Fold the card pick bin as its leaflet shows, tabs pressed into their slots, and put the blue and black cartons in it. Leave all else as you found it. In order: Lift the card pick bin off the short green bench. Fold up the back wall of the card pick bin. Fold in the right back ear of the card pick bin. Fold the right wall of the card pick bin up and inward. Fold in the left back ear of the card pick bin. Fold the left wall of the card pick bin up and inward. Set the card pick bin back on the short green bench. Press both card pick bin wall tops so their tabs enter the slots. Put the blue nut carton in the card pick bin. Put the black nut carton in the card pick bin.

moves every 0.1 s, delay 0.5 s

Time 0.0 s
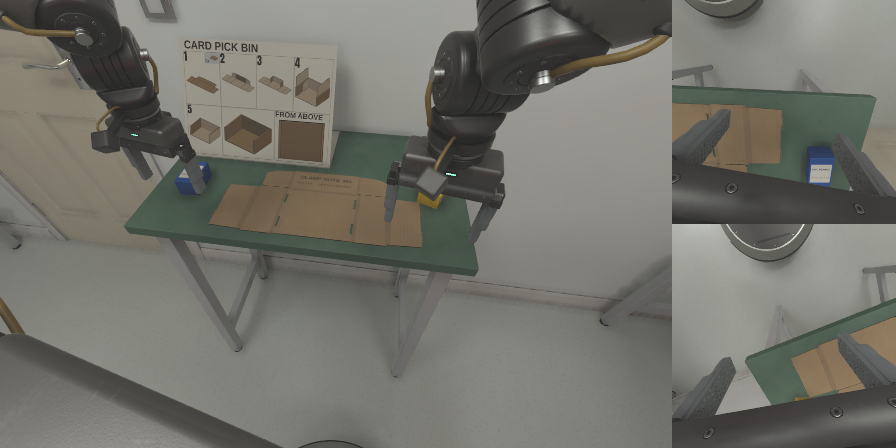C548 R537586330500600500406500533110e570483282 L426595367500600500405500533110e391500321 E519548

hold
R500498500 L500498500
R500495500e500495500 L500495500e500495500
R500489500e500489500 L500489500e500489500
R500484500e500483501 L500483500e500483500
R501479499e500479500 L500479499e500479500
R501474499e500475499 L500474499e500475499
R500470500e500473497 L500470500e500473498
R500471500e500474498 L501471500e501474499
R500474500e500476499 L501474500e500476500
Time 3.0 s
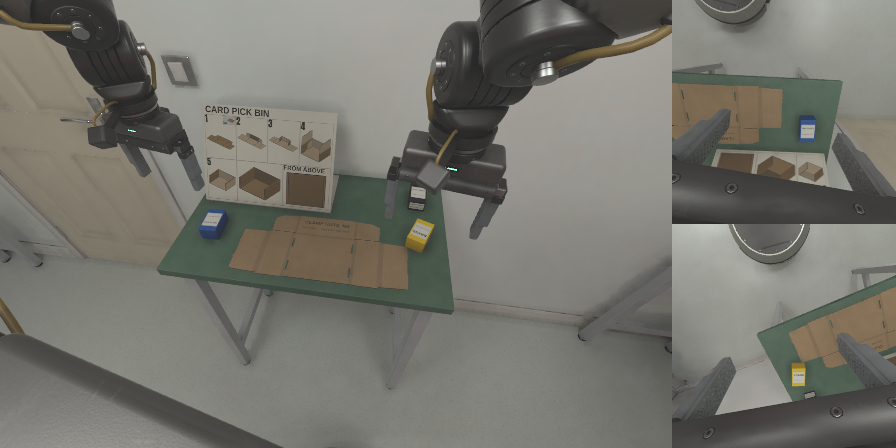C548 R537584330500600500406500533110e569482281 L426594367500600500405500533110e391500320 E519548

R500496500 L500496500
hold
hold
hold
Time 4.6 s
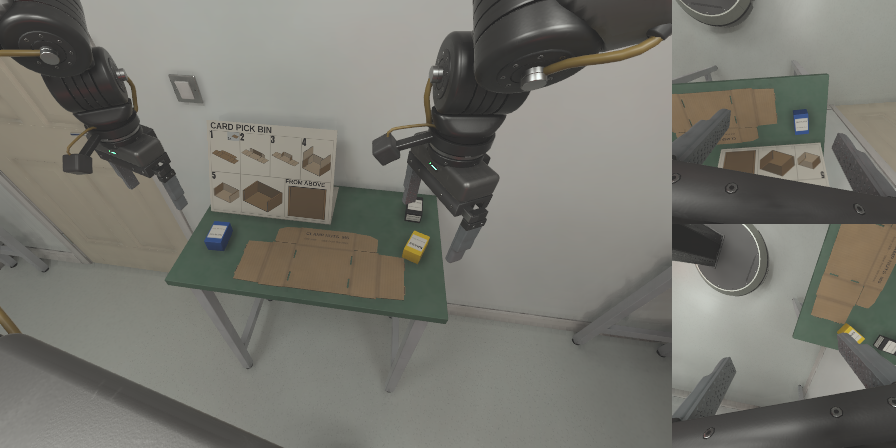C548 R537586330500600500485500599110e576487285 L416601361500600507411497545110e379506314 E519548

R501500500500563500500 L503524497503496488500
R501500500500562500500 L505523498503496489500e481545483
R500499499500562500500 L508523498502496488500e488528486
R500499500500562500500 L509522499502496489500
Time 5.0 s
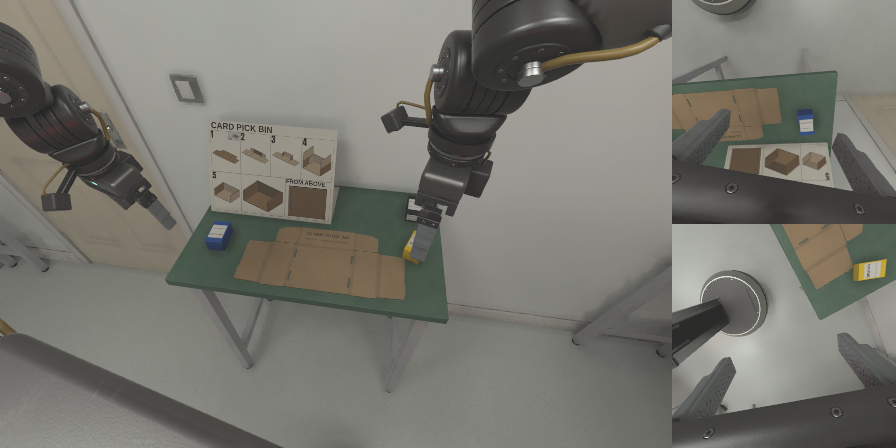C548 R537586330500600500570500572110e580491288 L412612357515598515411507545110e364522305 E519548

R501500500500562500500 L511522499502495489500
R502501500499563500500 L512522499502495489500
R501501500499559500500e504509506 L513521500502495488500
R500501500499543501500 L513521501502495488500
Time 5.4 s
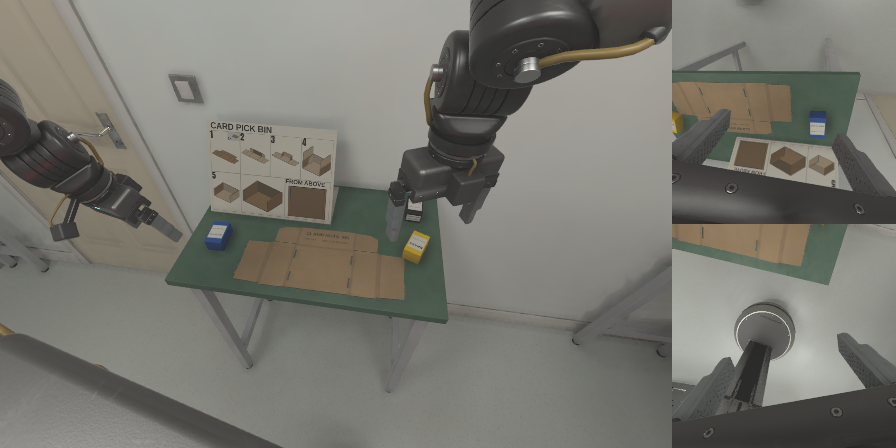C548 R537585330500600500600500508110e583494291 L414620357527594519411518542110e357539299 E519548

R499503500498525502500 L514521501502495488500
R499505499497516504500 L516521500501495488500
R501507500495516506500 L517521500501495488500
R502508501495518507500 L519521500501495489500
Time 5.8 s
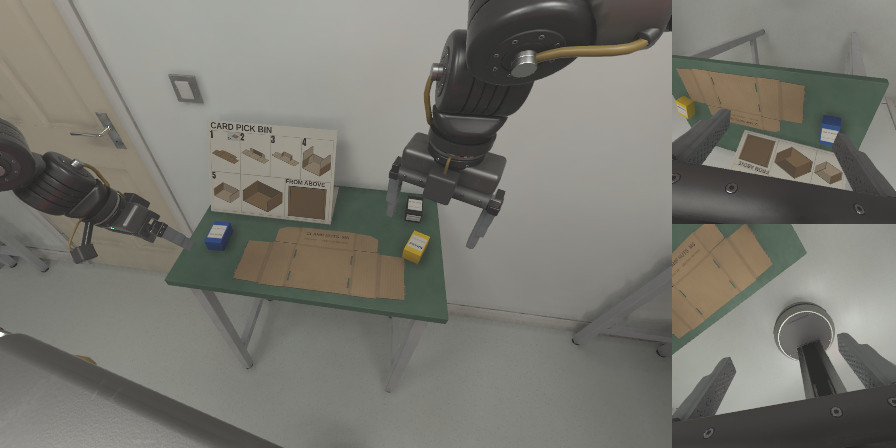C548 R537586330499600500574500433110e585499293 L418628356540589523412530537110e355541296 E519548

R502509502494518507500 L520521501501495489500
R501510501494518507500 L521520501500495489500
R501510501494518507500 L520521500500495488500
R501510502494519507500 L521521499500495488500
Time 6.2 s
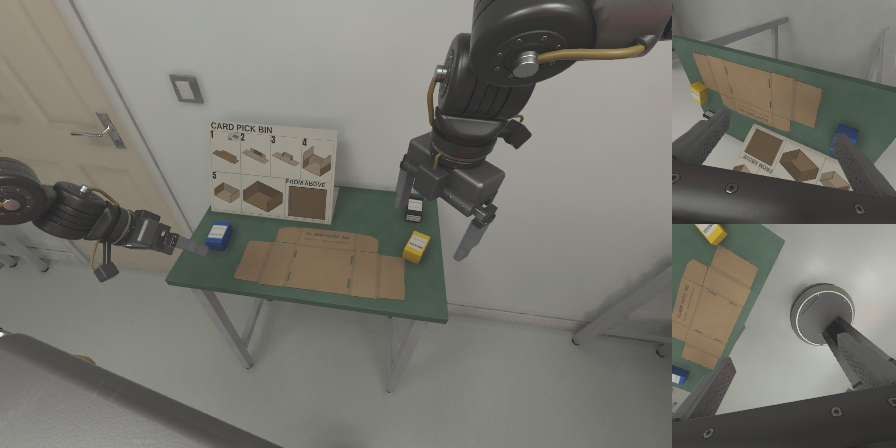C547 R537588330493600496549500413110e589503295 L425638357553580527416545531110e355546297 E519548

R501510503493518507500 L522520499500494488500
R502511504492518507500 L524519499500494489500
R503511504492517507500 L524519498500495489500
R503512505493517507500 L525519498500495489500
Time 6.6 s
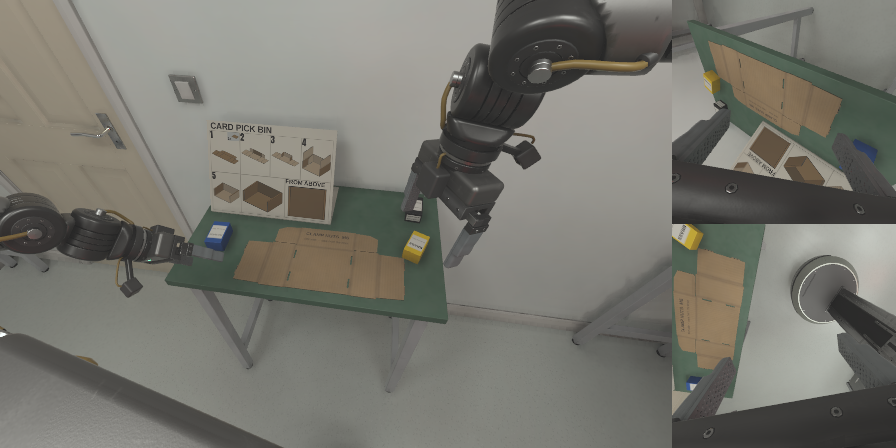C548 R537591331484598492529497404110e596510297 L431645357561573531421555526110e355556298 E519548

R503512505493517507500 L525519497500495489500
R503513506492518506500 L525519497500494489500
R504514508491518507500 L526518496500494488500
R504514509491517507500 L527517495500495488500
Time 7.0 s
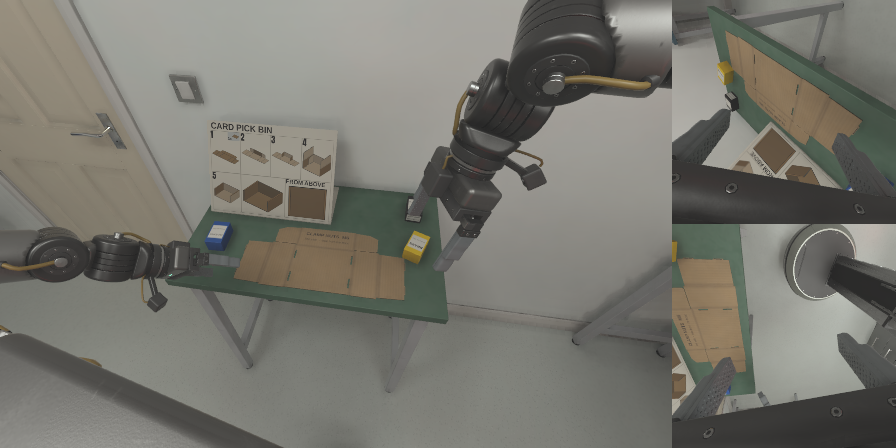C548 R538595332473595487506489401110e602518298 L440652357569563535429567521110e356569298 E519548

R504515510492517507500 L528517494500495489500
R505516510492517507500 L527517494499494489500
R506517511491518507500e512525498 L528516493499494489500
R507518512491518507500e512524497 L528515492499494489500
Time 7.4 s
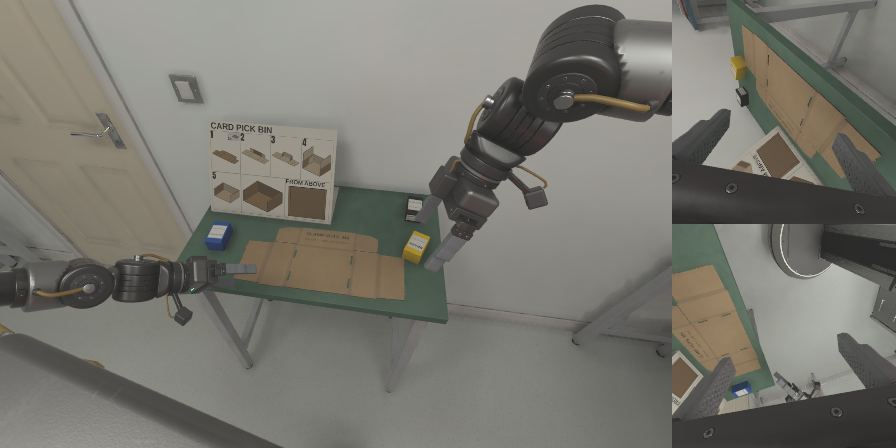C547 R539601335460590485483476404110e608527299 L451661355576551541440578515110e360583296 E519548

R507518513491517506500 L528514491500494489500
R507520514491517506500 L526514491500493489500
R508520515491517507500 L526513490500493489500
R508522516491518507500 L526512489499493489500
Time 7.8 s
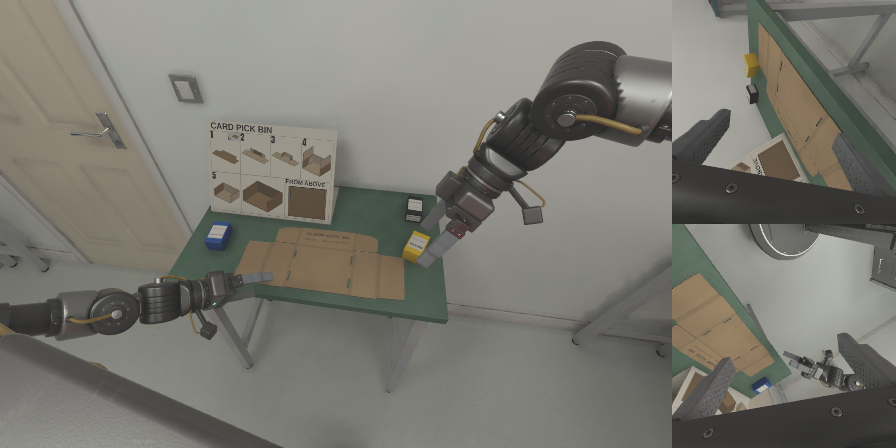C548 R541607339448584485464463414110e613537298 L462667353579540546451586510110e365598292 E519548

R509523517491517507500 L526510488500493490500
R510524518491517506500 L524510487500493490500e523529482
R510524519491517506500 L523510486500493490500
R509525520491518506500 L522509486500492490500
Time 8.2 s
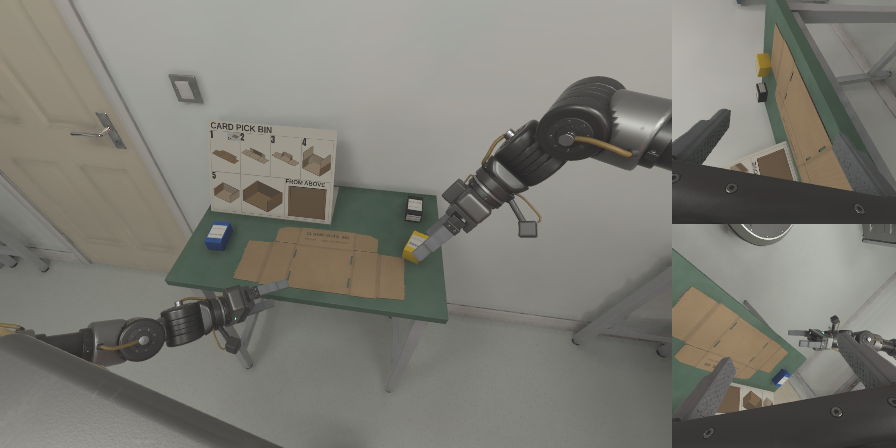C548 R544614345438578488450450429110e616547297 L472672349580528552463593506110e373612286 E519548

R509526520491517506500 L521508486500491491500
R510528519491517506500 L519507484500491491500
R510528519491517506500 L517507483500491492500
R510528519491518506500 L514506482500490492500
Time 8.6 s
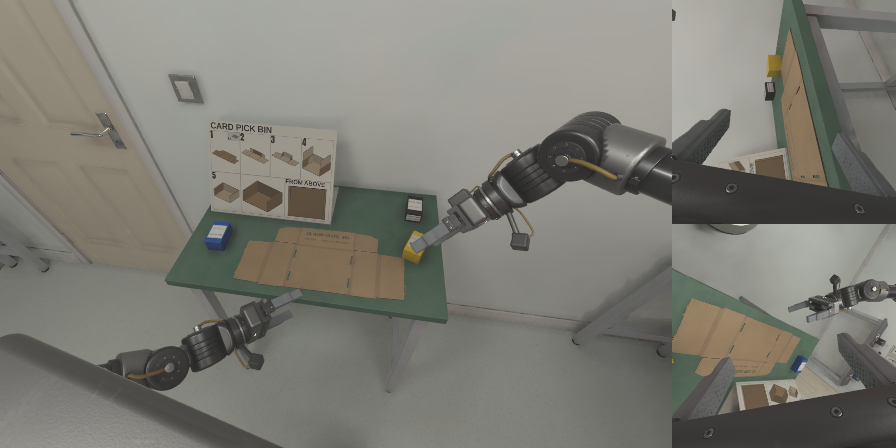C547 R547622351431572493442439446110e617557297 L480675345579519559474596503110e381623279 E519548

R509529520491518505500 L513506482500490493500
R509530520491517505500 L511506481501489493500
R509530519490517506500 L509505481501489494500
R508530518490517506500 L507505480500489494500
